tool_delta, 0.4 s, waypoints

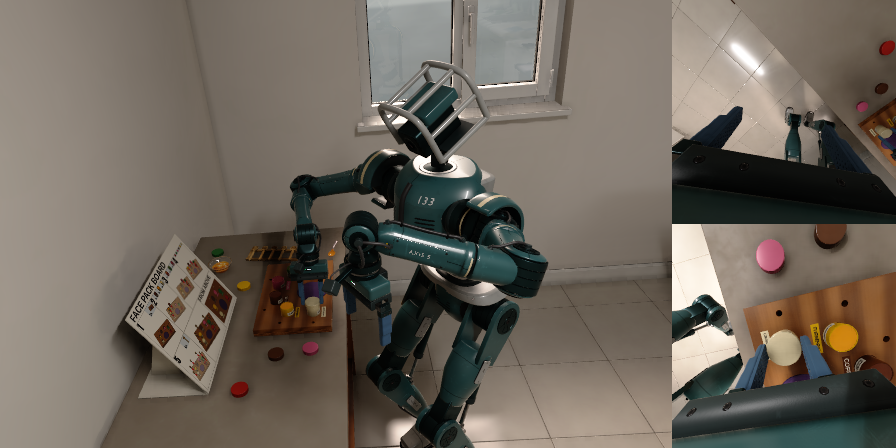R -156 943 1274, 0 97 -24, -100 0 1, 45. L 4 666 812, 0 100 0, -52 0 86, 110. Base. Camera 1017, -4 47 88, 100 9 0

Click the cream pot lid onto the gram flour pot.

R499500505501499500490 B500500500
